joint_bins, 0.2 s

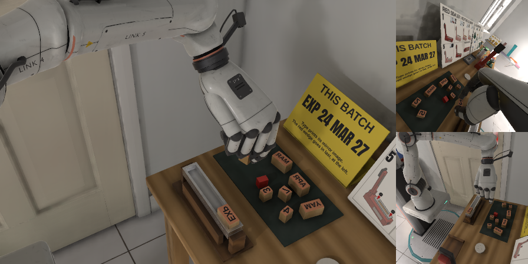R joints -22 12 97 -66 93 79, 595 72 874, 1 0 -100, 27 -96 0, 6, tips 21 47 176, 23 85 178, 9 64 89, -15 61 79, -31 59 72. Torso joints 306. Base. Camera 228 -416 1528, 33 63 -71, 88 -47 0

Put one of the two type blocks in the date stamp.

129 131 122 124 151 136 0 127 129 128 128 128 128 128 128 128 128 128 128 128 128 128 128 128 128 128
